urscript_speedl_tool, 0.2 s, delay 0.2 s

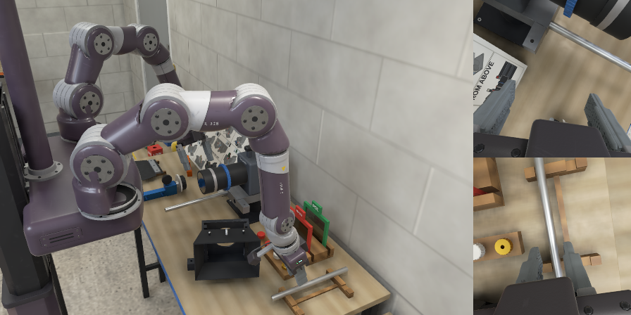R 166 749 761, 31 94 16, 45 0 -90, 30. L -131 673 1236, 31 89 -33, -73 0 -68, 94. Base. Camera 823, 0 47 88, 100 -1 0

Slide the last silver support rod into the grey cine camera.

speedl(in_tool([0.001, -0.001, 0.110, 0.00, 0.00, 0.00]), a=5) # right
rq_move(173) # right
speedl(in_tool([0.000, 0.000, 0.000, 0.00, 0.00, 0.00]), a=5) # left
rq_move(0) # left
set_base([0.000, 0.000, 0.00])
